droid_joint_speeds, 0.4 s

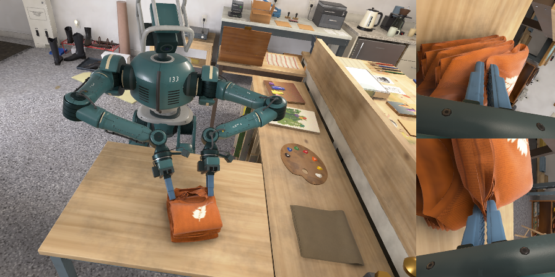R joints 94 7 -105 94 -142 57 2, 552 111 76, 72 34 -60, 60 13 79, 5. L joints 99 59 -113 126 29 -67 6, 523 244 76, 80 8 -60, 59 13 80, 7. Torso joints 263. Base. Camera 1148 157 802, -79 6 -61, -1 99 12

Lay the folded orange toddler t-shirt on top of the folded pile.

[0.03, 0.01, 0.02, 0.02, 0.03, 0.01, -0.02, 0.96, 0.03, 0.00, 0.02, 0.01, 0.04, -0.02, -0.02, 0.95, 0.000, 0.000, 0.000, 0.000]
